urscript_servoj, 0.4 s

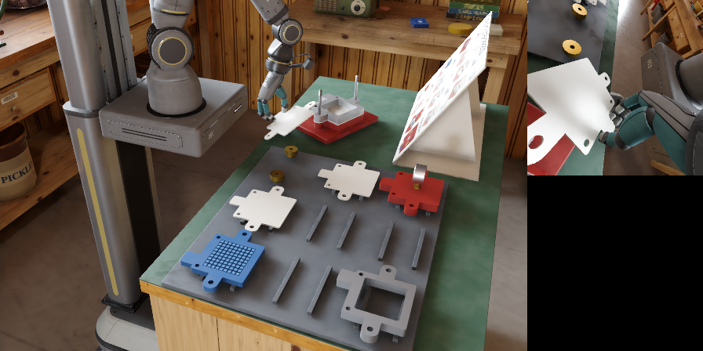R joints -37 10 -3 135 -6 50 165, 286 123 43, 21 28 -94, -56 -75 -35, 23, tips 13 20 105, 18 55 106, 4 55 105. Torso joints 581. Base. Camera 720 -1025 657, -32 77 -55, 93 38 -1
servoj([-0.6427, 0.1798, -0.0602, 2.3635, -0.1132, 0.8726, 2.8721])
rq_move(182)
set_thumb([0.013, 0.020, 0.105])
set_index([0.018, 0.055, 0.106])
set_middle([0.004, 0.055, 0.105])
set_torso([0.581])
set_base([0.000, 0.000, 0.0000])

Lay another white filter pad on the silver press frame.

servoj([-0.6311, 0.1784, -0.0661, 2.3312, -0.1119, 0.9522, 2.8419])
rq_move(228)
set_thumb([0.015, 0.034, 0.102])
set_index([0.017, 0.044, 0.103])
set_middle([0.004, 0.052, 0.104])
